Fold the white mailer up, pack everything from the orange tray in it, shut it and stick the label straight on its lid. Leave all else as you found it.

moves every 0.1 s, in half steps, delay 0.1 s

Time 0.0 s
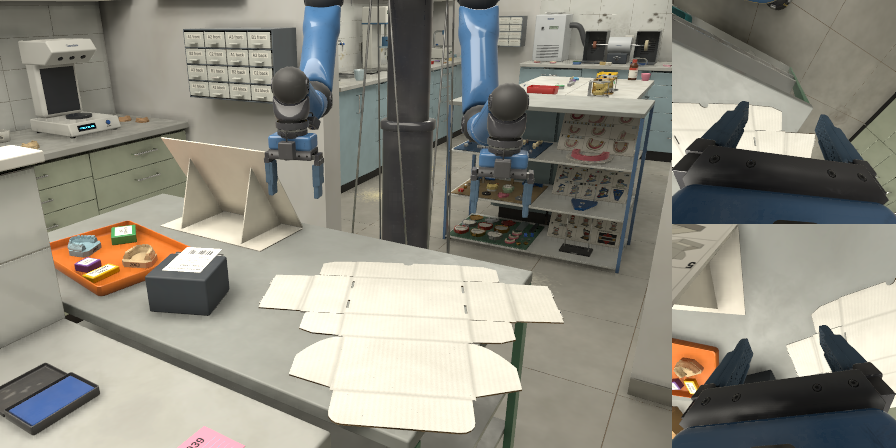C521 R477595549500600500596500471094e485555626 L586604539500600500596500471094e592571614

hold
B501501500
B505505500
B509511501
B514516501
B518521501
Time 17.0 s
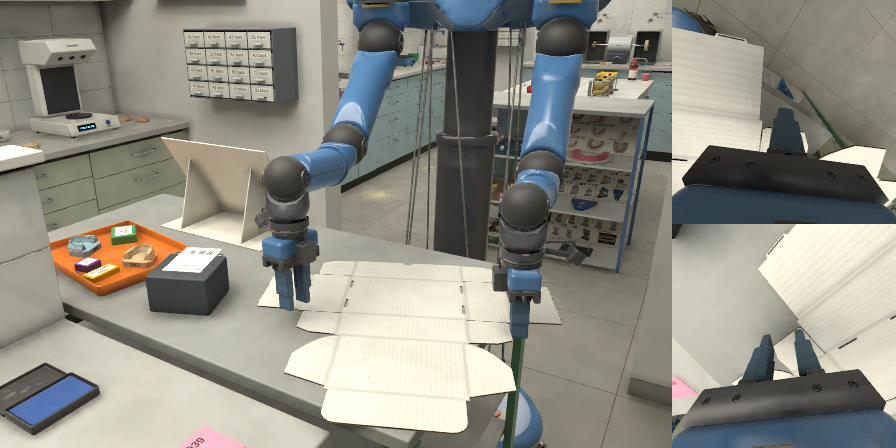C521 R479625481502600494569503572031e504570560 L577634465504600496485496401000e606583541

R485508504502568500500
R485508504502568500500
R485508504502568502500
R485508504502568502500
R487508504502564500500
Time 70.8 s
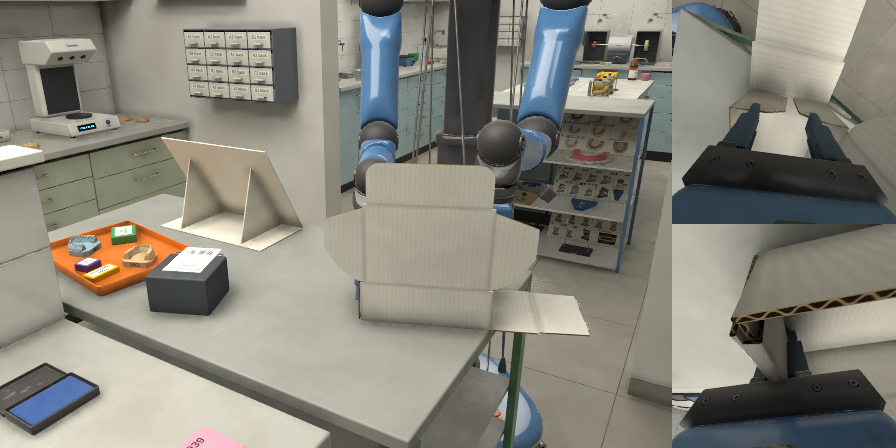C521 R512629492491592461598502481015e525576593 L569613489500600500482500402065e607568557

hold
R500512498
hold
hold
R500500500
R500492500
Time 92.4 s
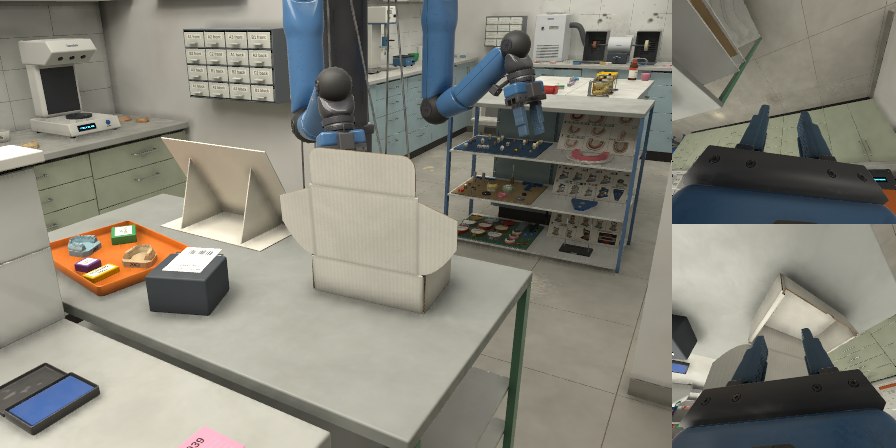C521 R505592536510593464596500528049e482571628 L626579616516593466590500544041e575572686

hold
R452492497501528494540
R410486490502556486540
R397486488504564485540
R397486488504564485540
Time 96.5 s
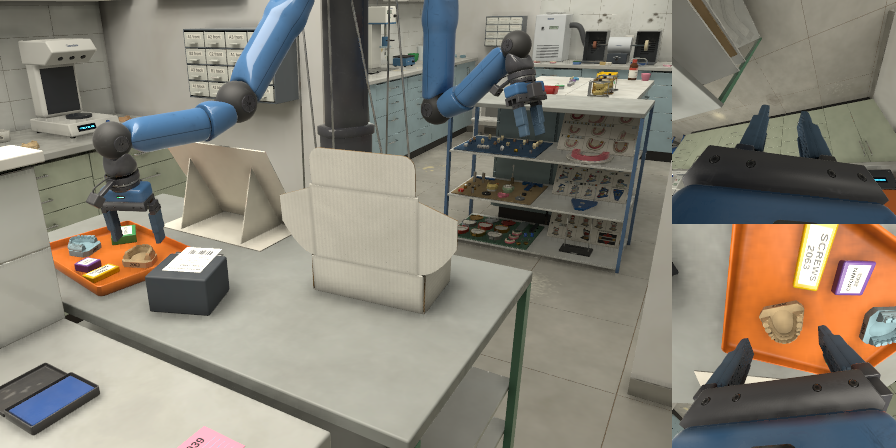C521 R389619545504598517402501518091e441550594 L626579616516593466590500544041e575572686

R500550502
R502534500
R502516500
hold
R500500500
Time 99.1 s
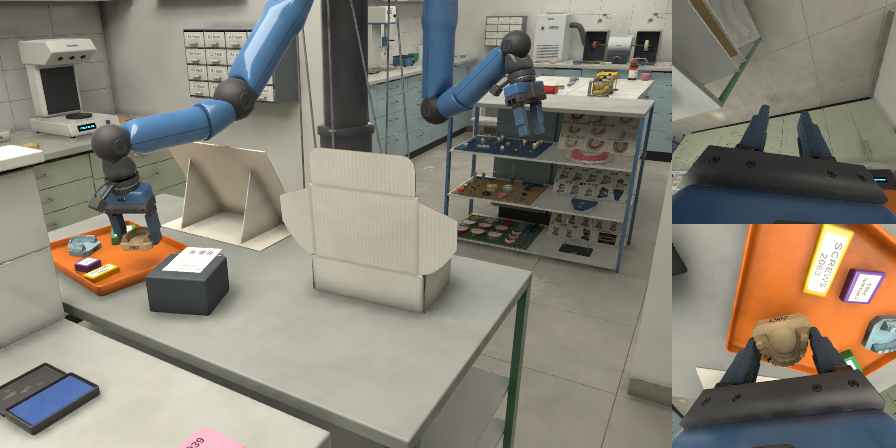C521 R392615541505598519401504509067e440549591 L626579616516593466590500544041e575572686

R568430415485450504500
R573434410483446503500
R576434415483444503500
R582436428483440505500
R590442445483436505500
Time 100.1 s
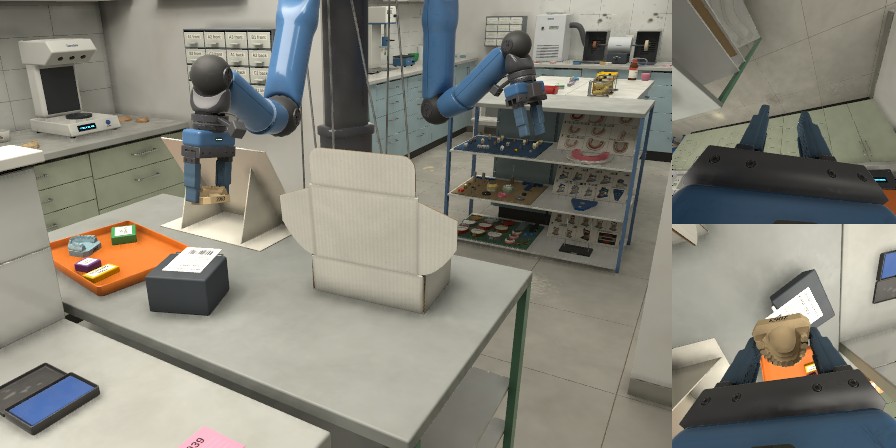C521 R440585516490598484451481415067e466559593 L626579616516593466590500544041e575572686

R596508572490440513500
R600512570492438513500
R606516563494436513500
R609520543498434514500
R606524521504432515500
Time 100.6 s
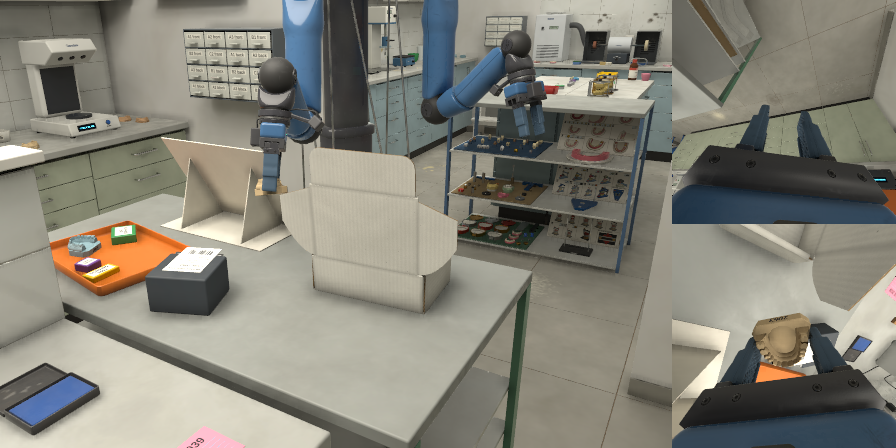C521 R468588534492595470512471405067e478570620 L626579616516593466590500544041e575572686

R599530489508432513500
R591534462512434514500
R584536432518438517500
R580538415520442517500
R577550411518446515500
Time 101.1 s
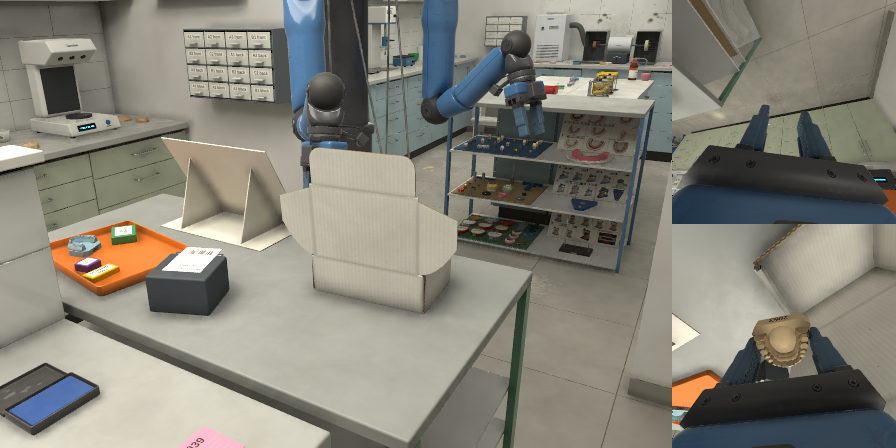C521 R494596525494597477569487429067e484569615 L626579616516593466590500544041e575572686

R569568420514452512500
R547586449509468507500
R522596477504486503500
R505586495500496500500
R498570502
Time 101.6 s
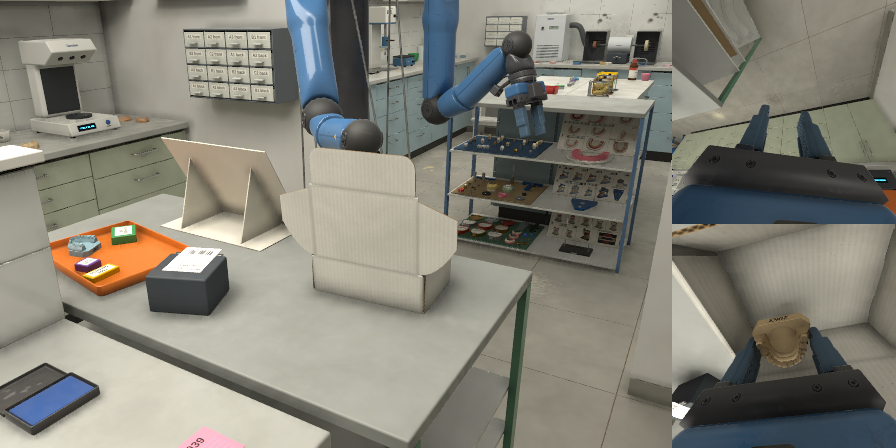C521 R508618510492599485589500454067e491561596 L626579616516593466590500544041e575572686

R495552503
R498536500500502500500
R500520500
hold
hold
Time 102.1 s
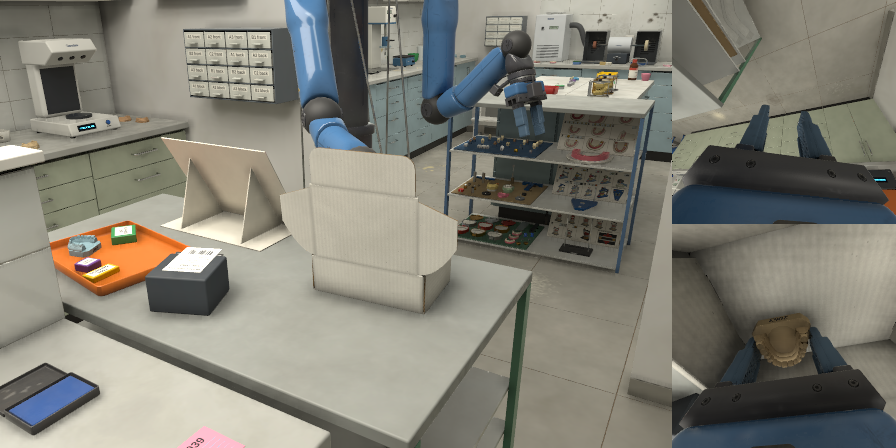C521 R507629510492598485588500453067e491561596 L626579616516593466590500544041e575572686

hold
hold
R500498500
R500500500500500500514
R500500500500500500509
hold
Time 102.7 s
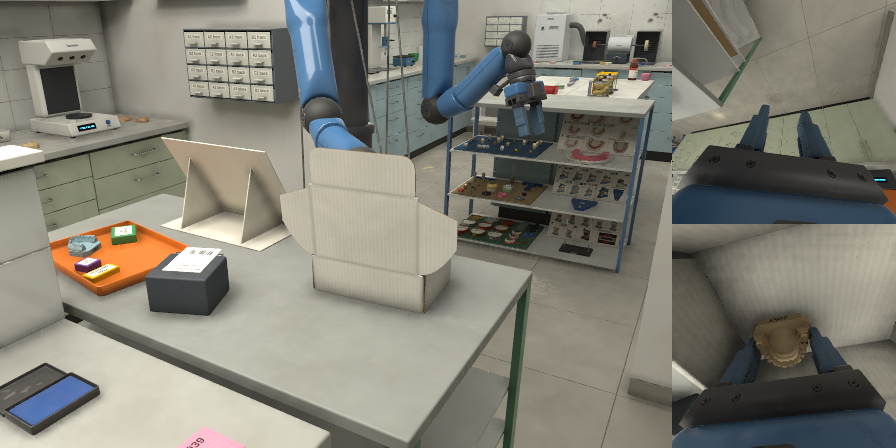C521 R507629510492598485588500453067e491561596 L626579616516593466590500544041e575572686

hold
hold
hold
R500484500
R498456498
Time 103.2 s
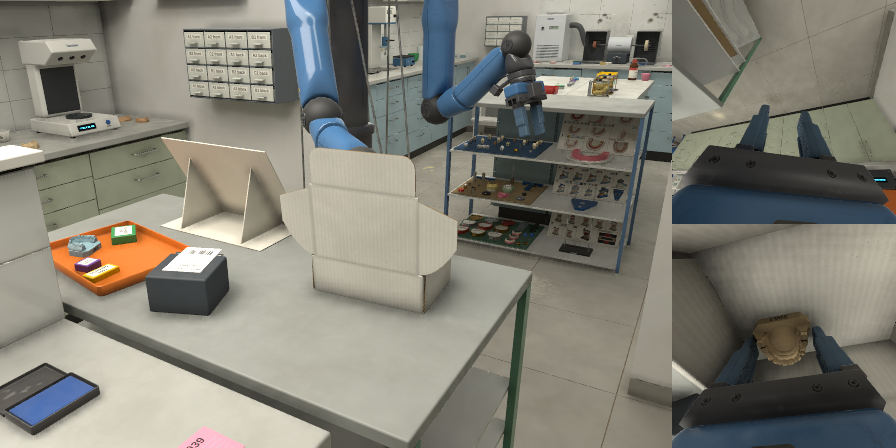C521 R507629510492598485588500453076e491561596 L626579616516593466590500544041e575572686

R496426497502500500500
R496402497
R489392508496504497500
R470394526489510494500
R447408542481516493500
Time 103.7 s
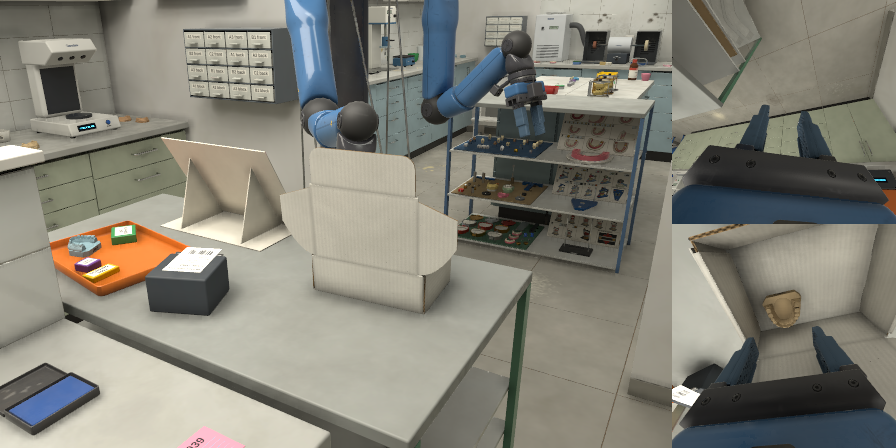C521 R505605511493598483587497451076e490562597 L626579616516593466590500544041e575572686

R429422556475522490500
R417434562472524487500
R415440564472524487500
R410446559476524488500
R399454549480524489500
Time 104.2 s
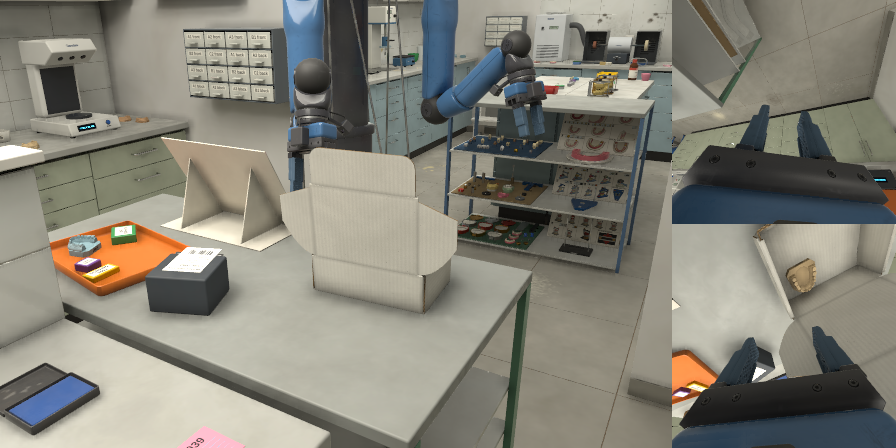C521 R485585527498592460574475438076e482570618 L626579616516593466590500544041e575572686

R389462537487520492500
R382472528495516495500
R378484517501514496500
R375496507507512497500
R375506497512510498500
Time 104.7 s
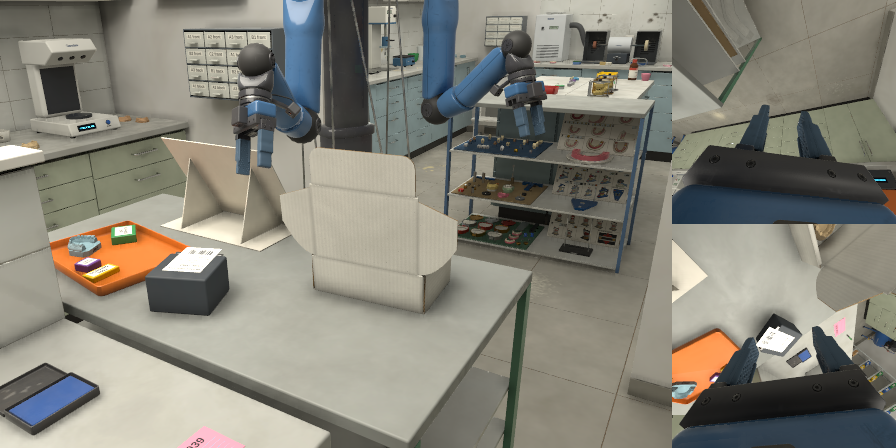C521 R454577535497589454562465429076e477571625 L626579616516593466590500544041e575572686

R376512491514508498500
R378514489516506499500
R378514491518506501500
R377514495518506501500
R376520501520506499500
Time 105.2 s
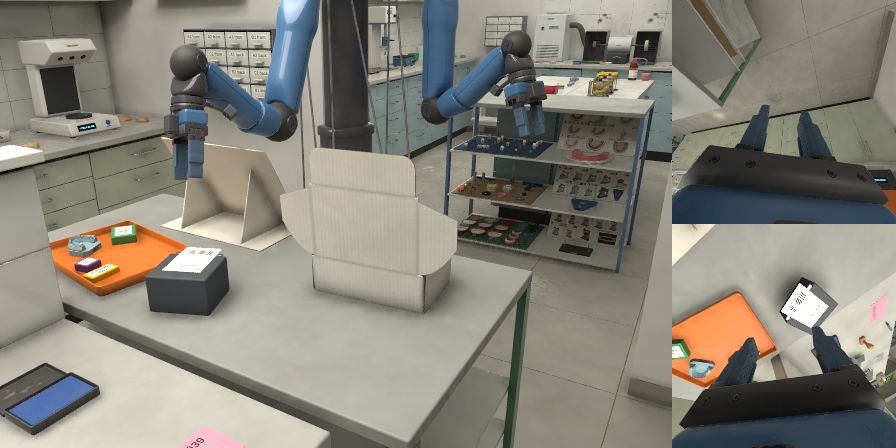C521 R420580533496594467557475421076e463566610 L626579616516593466590500544041e575572686

R379528511521506497500
R385536524521508495500
R394542544521510493500
R405546564522510491500
R416548582520512489500
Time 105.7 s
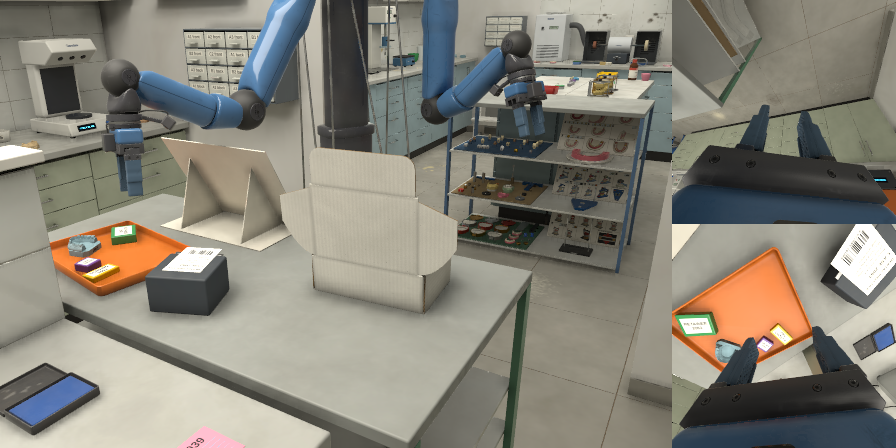C521 R389590540501599487550488414076e445556601 L626579616516593466590500544041e575572686

R431550594518512487500
R443550602518512487500
R457548609518512487500
R464546612516512486500
R467550610516512486500
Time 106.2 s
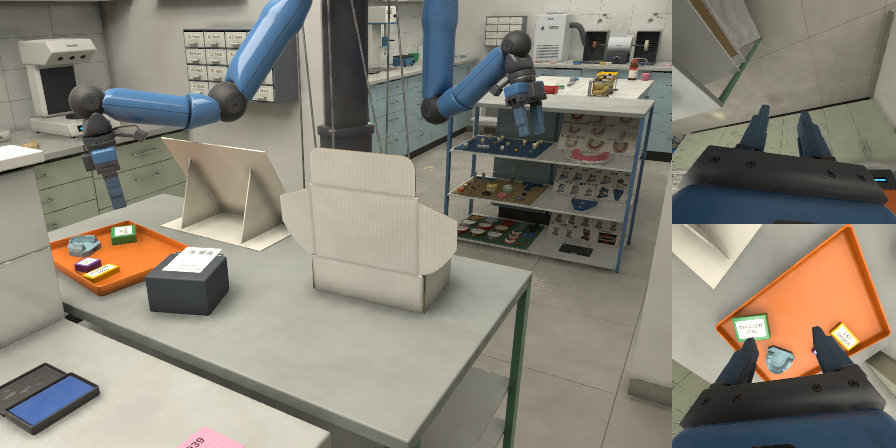C521 R373604567514599504539498408076e433552606 L626579616516593466590500544041e575572686

R475538581514510490500
R488516537
R497502508502500500500
R500500498
hold
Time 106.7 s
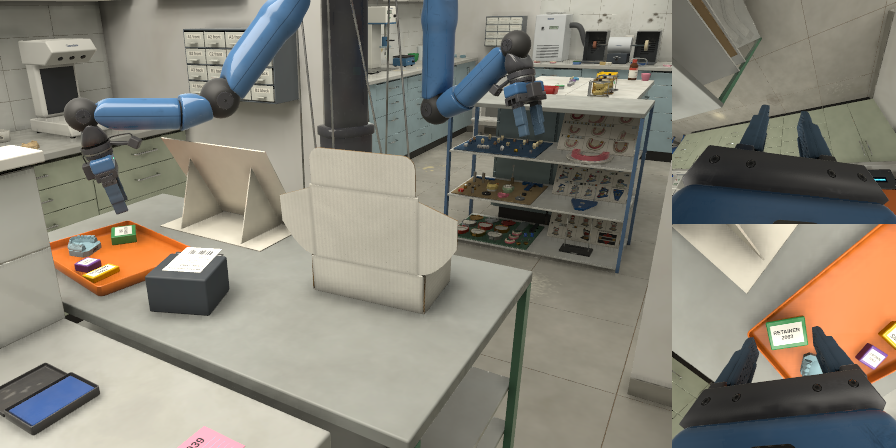C521 R368610582520597510534503406076e428550611 L626579616516593466590500544041e575572686

hold
R498518500500500500510
R496536499
R494542499500498498500
R494540499
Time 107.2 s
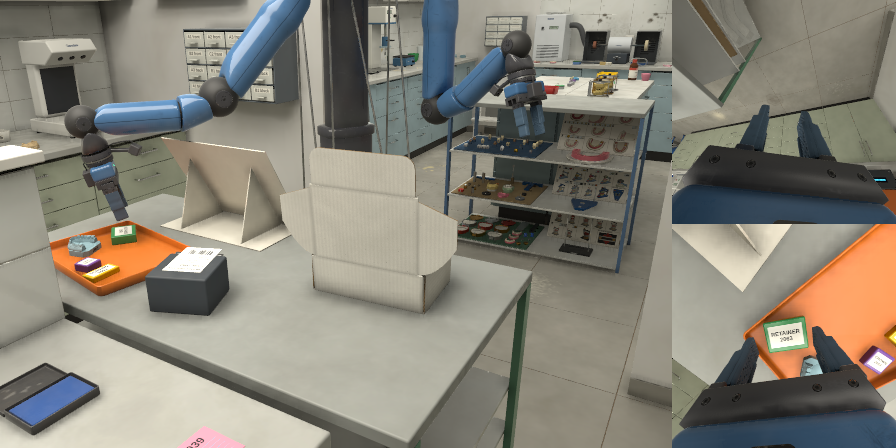C521 R368615581521597510534503406077e427550610 L626579616516593466590500544041e575572686

R496538499
R498538500
R498532500
R498526500
R498520500
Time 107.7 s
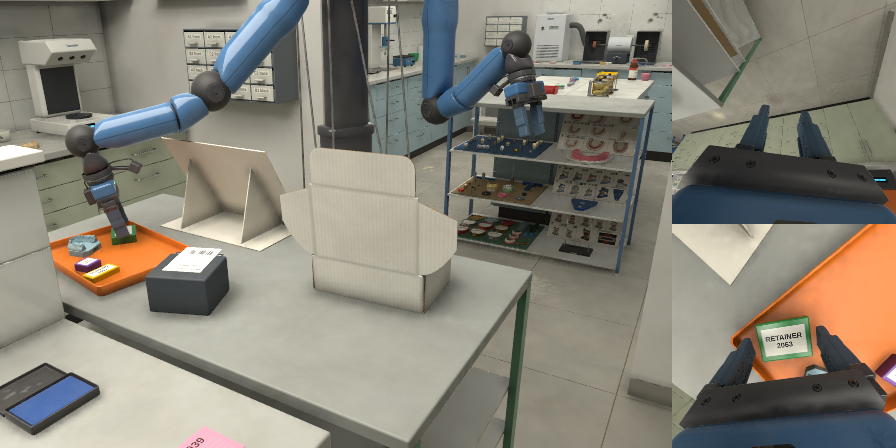C521 R367626581521597511535503406086e423546609 L626579616516593466590500544041e575572686

R500518498
hold
R500502500
hold
hold
R500500500500500500460
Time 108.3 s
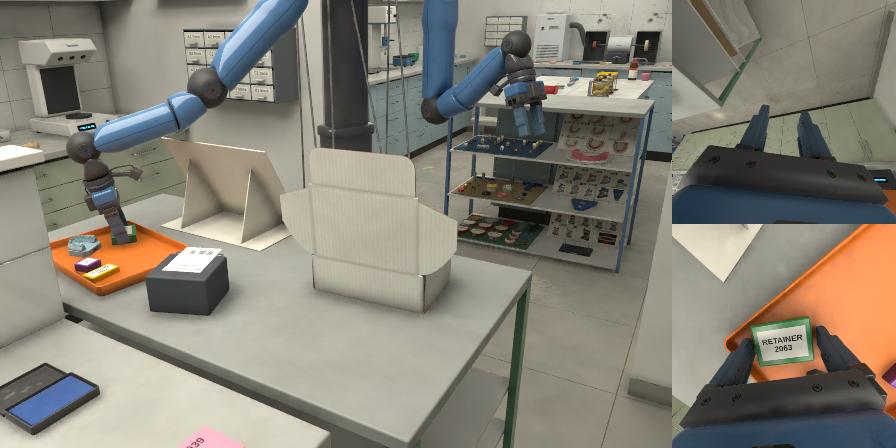C521 R367629581521597511535503406086e421544608 L626579616516593466590500544041e575572686

R500500500500500500460
R500500500500500500460
R500500500
R500498500500500500460
R500498500500500500490
R500500500500500500490
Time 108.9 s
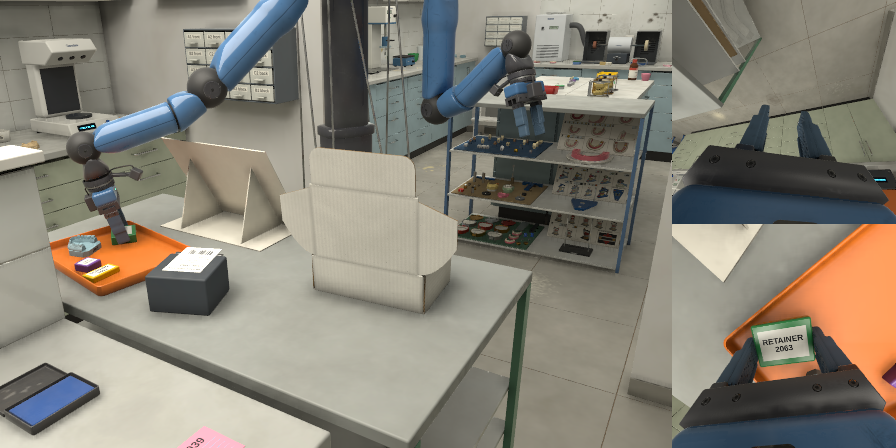C521 R367629581521597511535503406074e421544608 L626579616516593466590500544041e575572686

R500500500500500500490
hold
R500498500
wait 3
R501468494501498496500
R501436482501496496500
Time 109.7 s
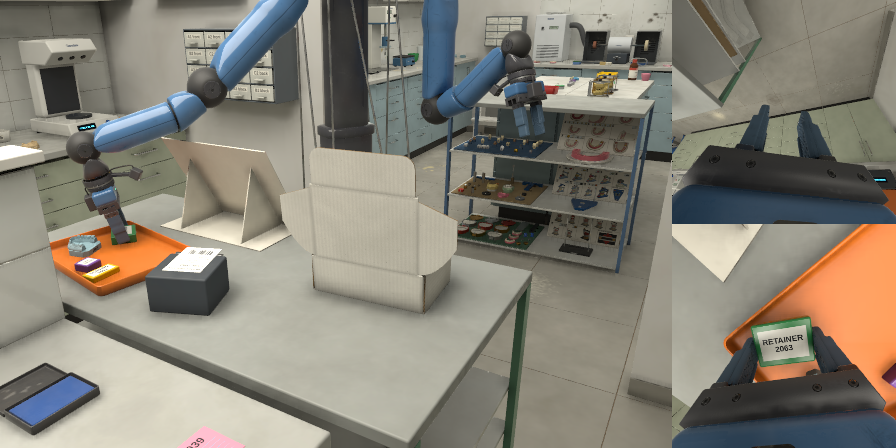C521 R367628581522597511535503406074e421544608 L626579616516593466590500544041e575572686

R507420459498492502500
R514416435493488507500
R519418416488484514500
R525422407485482518500
R531424404483482520500
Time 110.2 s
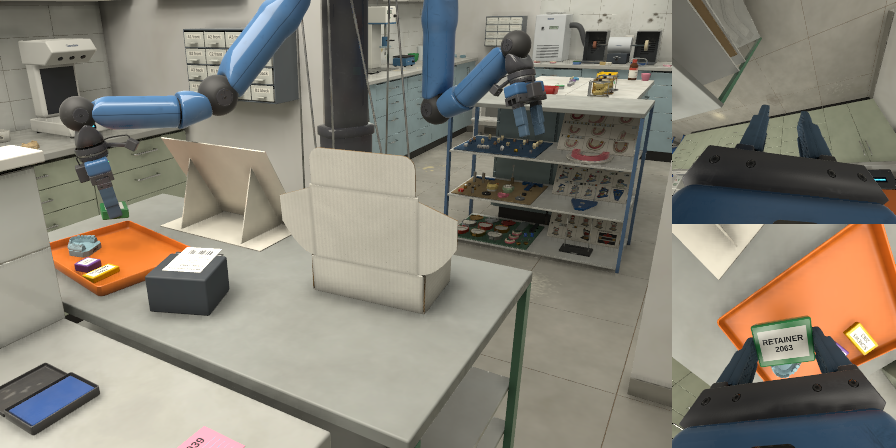C521 R370606564513599506545500411074e428548605 L626579616516593466590500544041e575572686

R540424403481482519500
R555426407479484519500
R573432420477484515500
R593446438474486510500
R607458452473488506500
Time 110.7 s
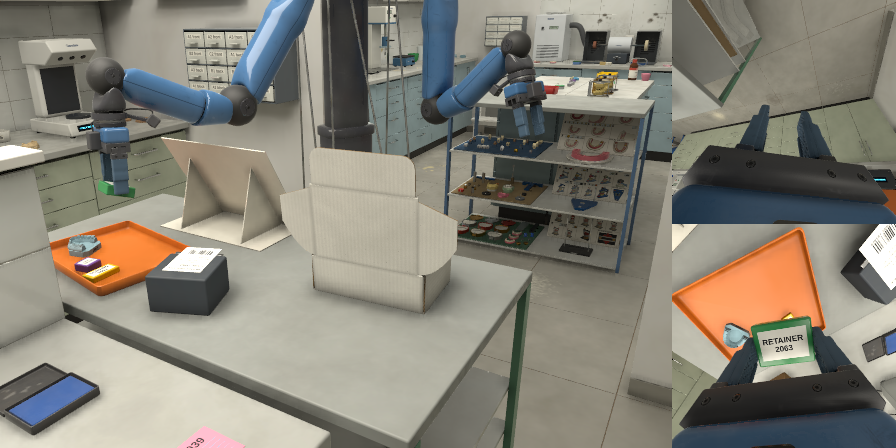C521 R385586540496599487559492420074e440553600 L626579616516593466590500544041e575572686

R618472468475490502500
R626484481476492498500
R629494494476494496500
R630496500477496494500
R633496503477496494500
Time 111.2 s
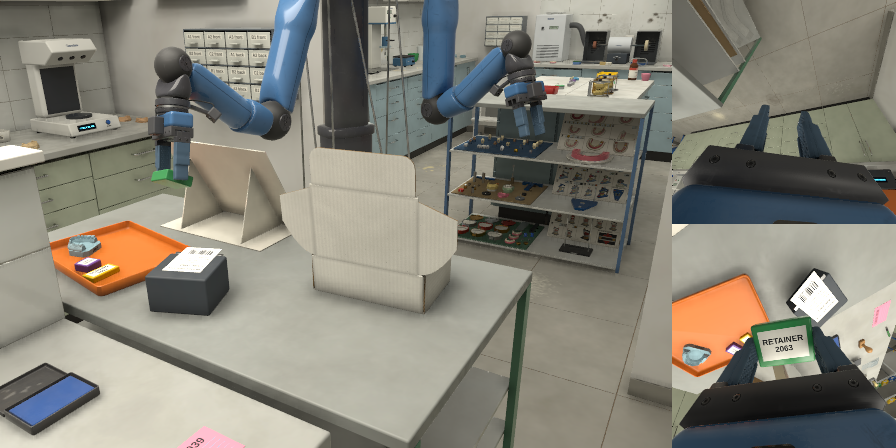C521 R418581534497593464565475428074e459565609 L626579616516593466590500544041e575572686

R637496503477494494500
R639502504481492493500
R635508503485492494500
R630512500491492495500
R626512495497488495500
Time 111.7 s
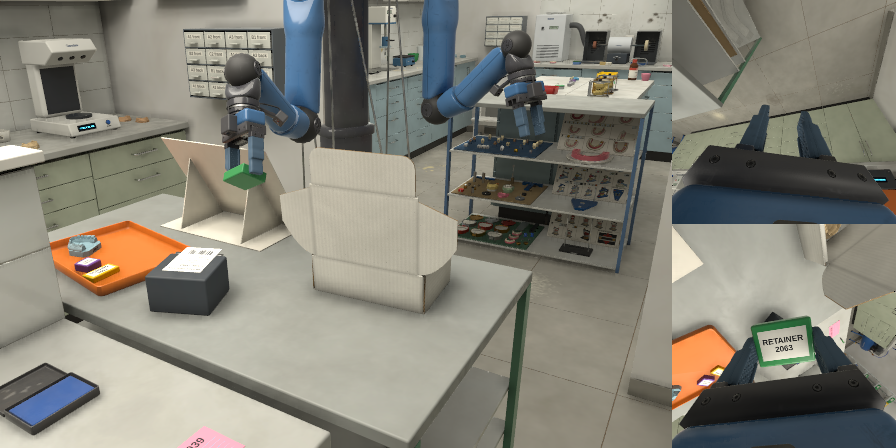C521 R456581535503586448568460438074e477571628 L626579616516593466590500544041e575572686

R625518491507486495500
R625530487517484497500
R624540483527480498500
R622546481536476500500
R617552478546474501500
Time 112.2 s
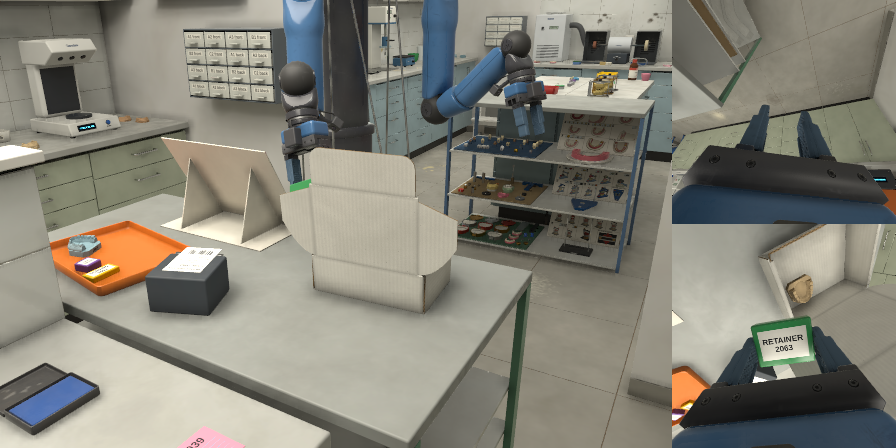C521 R490588532512592463576467444074e480571627 L626579616516593466590500544041e575572686

R609558477552472502500
R593566478550476504500
R576576482544480503500
R548588489534488503500
R519598495524494504500
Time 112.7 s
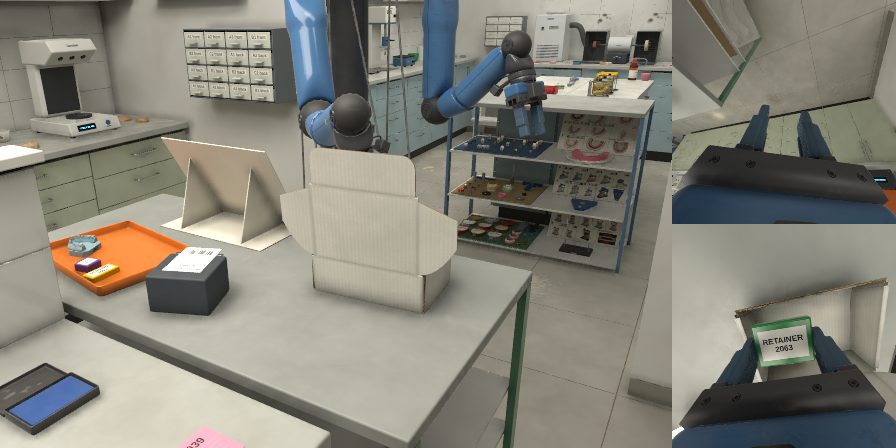C521 R516607526512599508588493453074e489563599 L626579616516593466590500544041e575572686

R502590498515498504500
R496570499510500504500
R496550497506500503500
R498538498506500501500
R500520498
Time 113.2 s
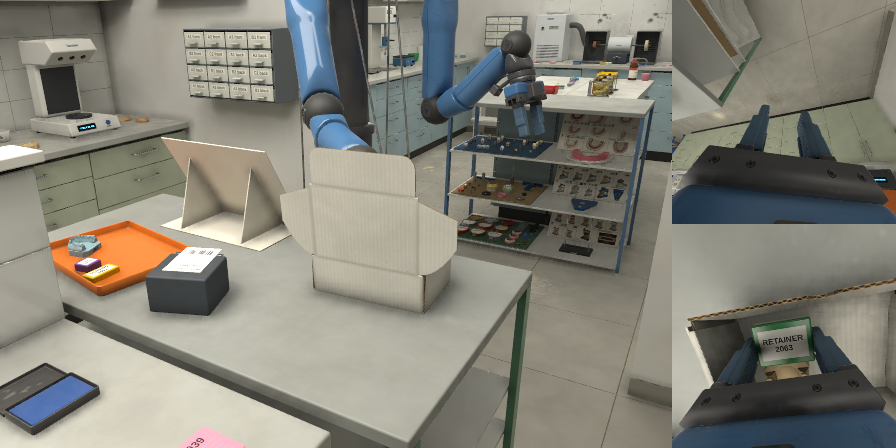C521 R517627525509597521589502454074e492558590 L626579616516593466590500544041e575572686

R500506500
hold
hold
hold
hold
R500500500500500500514
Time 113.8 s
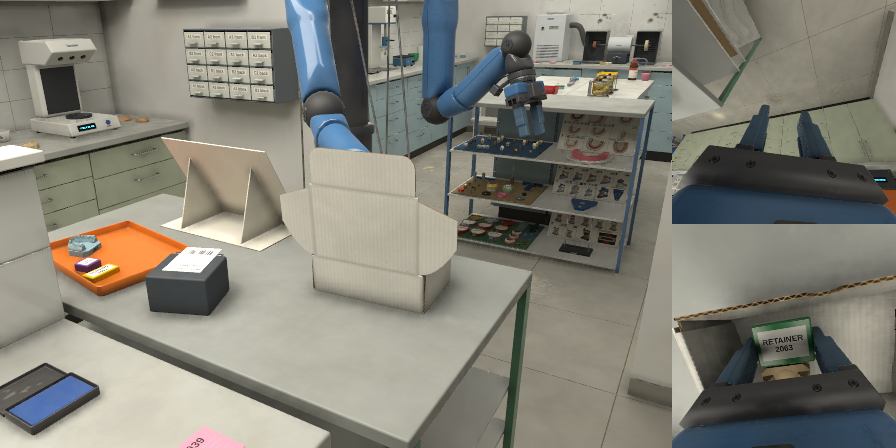C521 R517629525509597522589502454074e492557588 L626579616516593466590500544041e575572686

R500500500500500500508
hold
hold
hold
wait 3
R498488500498500500500
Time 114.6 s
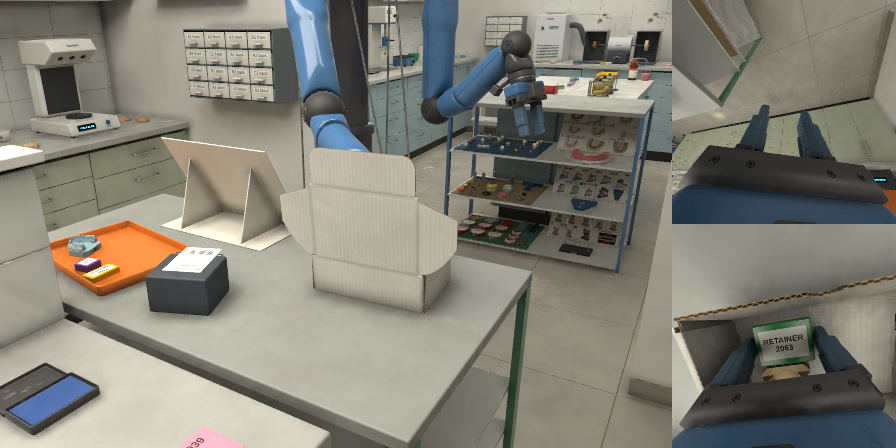C521 R517629525509597522589502454082e492557588 L626579616516593466590500544041e575572686

R496460499492500499500
R496430501486500496500
R494404501481500495500
R481392503476500496500
R455402513468502499500
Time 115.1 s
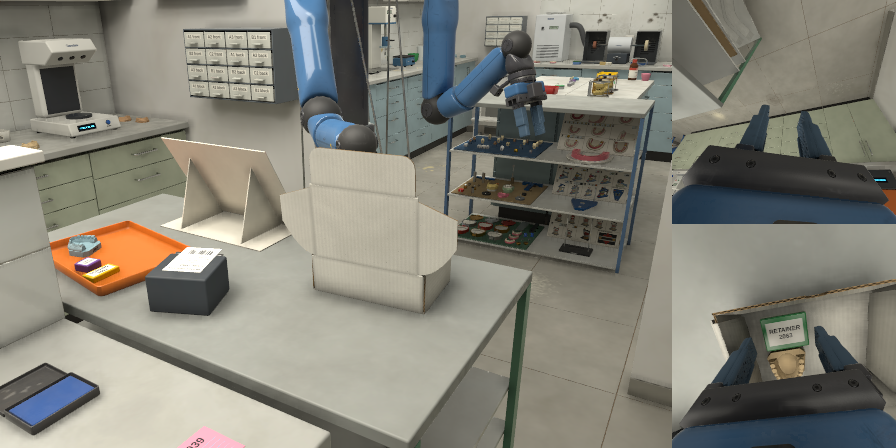C521 R516615525511599512589495454082e490561595 L626579616516593466590500544041e575572686

R428420521461502504500
R405434528458500508500
R388444527462500510500
R378452519470502511500
R373460510480502511500
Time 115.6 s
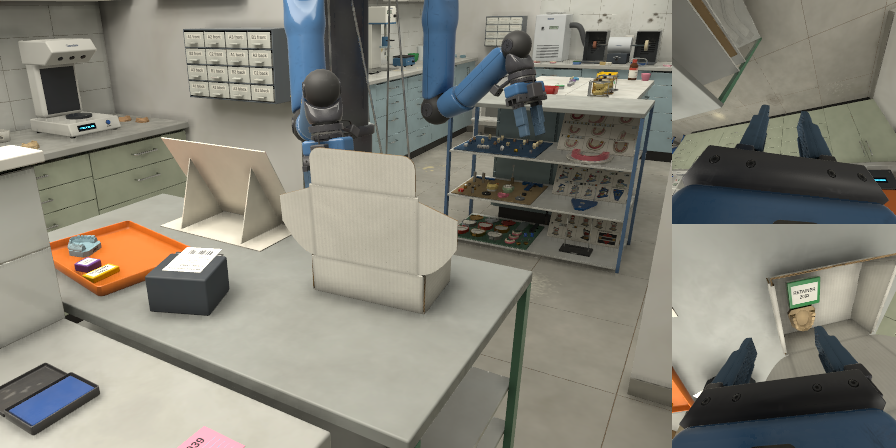C521 R495593530507597477589483458082e482569616 L626579616516593466590500544041e575572686

R372472500488500512500
R371478494494500511500
R366480489498502512500
R364482487502502512500
R365480485506500511500
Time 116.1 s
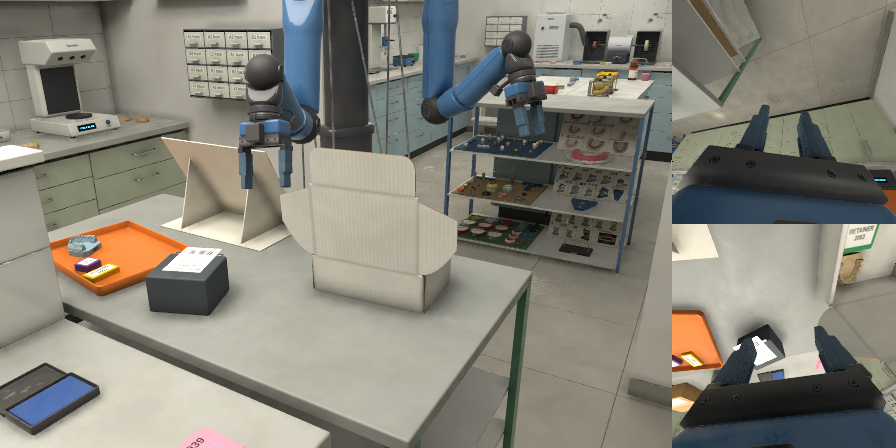C521 R460585531498594466590487459082e476569618 L626579616516593466590500544041e575572686

R367478485506500511500
R367482485506502511500
R367488485506502511500
R368496489507500509500
R371508498505498509500
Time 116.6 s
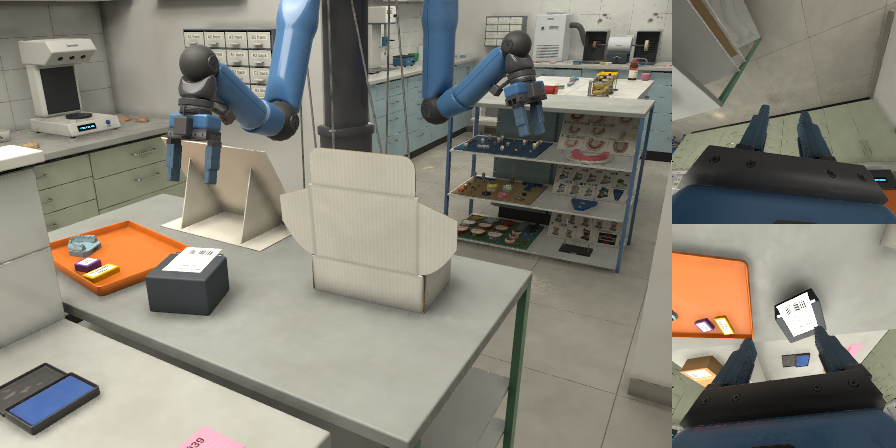C521 R423580526489595471591498458082e463564604 L626579616516593466590500544041e575572686

R373520506505498509500
R375530513505498507500
R378546517503496505500
R381560520504496503500
R393572526504496503500
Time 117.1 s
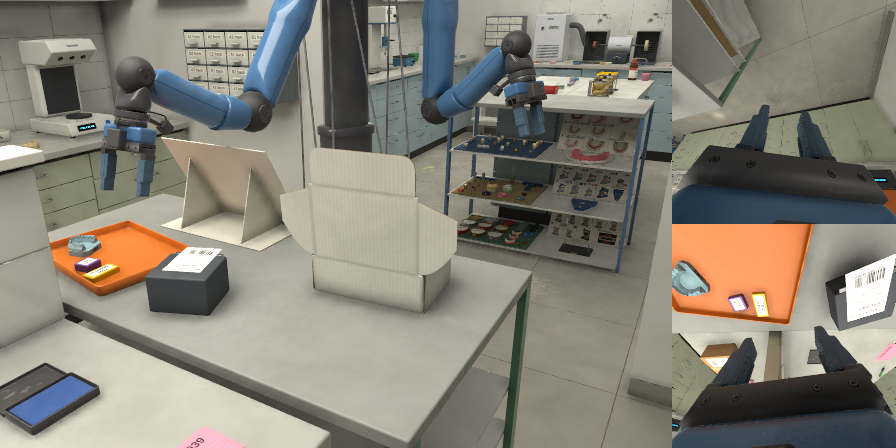C521 R389587528485596476592505461082e447557599 L626579616516593466590500544041e575572686

R402582529502494500500
R408590534502494500500
R420580532502494500500
R456546521
hold
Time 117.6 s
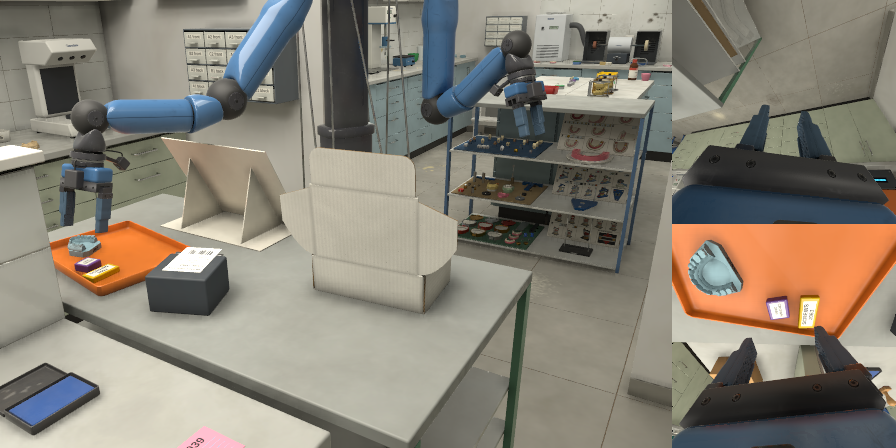C521 R363609536487597478594505466082e433548599 L626579616516593466590500544041e575572686

hold
hold
hold
hold
R496502499
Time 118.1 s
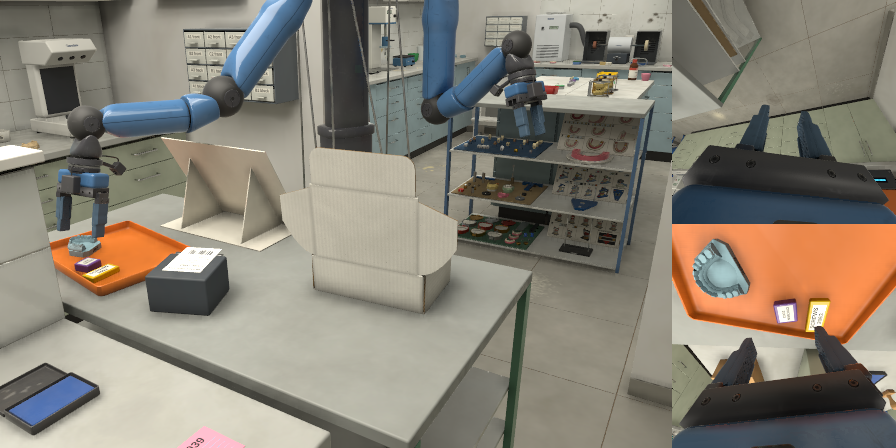C521 R361610537486596478594506466082e432548599 L626579616516593466590500544041e575572686

hold
hold
hold
R502526502496502497472
R504552503495504495500
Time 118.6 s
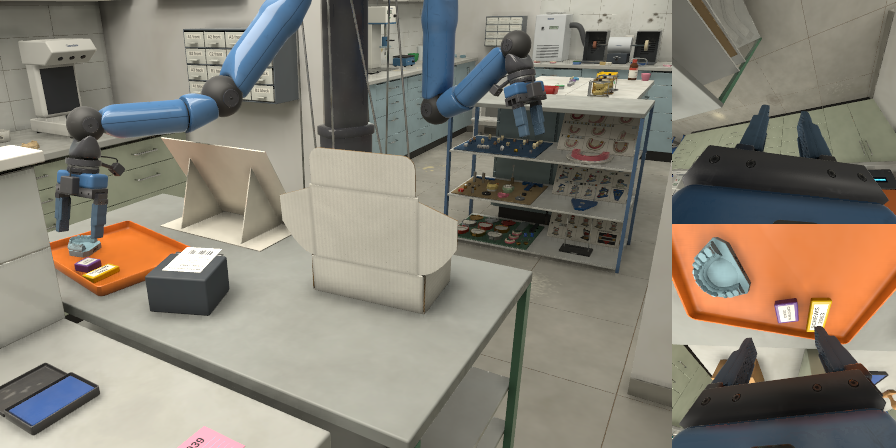C521 R361611537486596478594506466082e432548599 L626579616516593466590500544041e575572686

R501552504495504493500
R500540502
R500522502
R502506500498500500500
hold
